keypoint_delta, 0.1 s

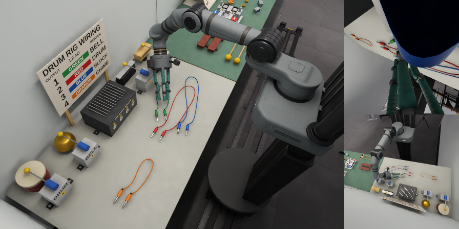R 20 923 750, 12 69 -72, -12 73 68, 34. Base. Camera 980, 5 82 57, 100 -7 0

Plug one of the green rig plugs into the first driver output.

R502508484500503503501497497 B500500500
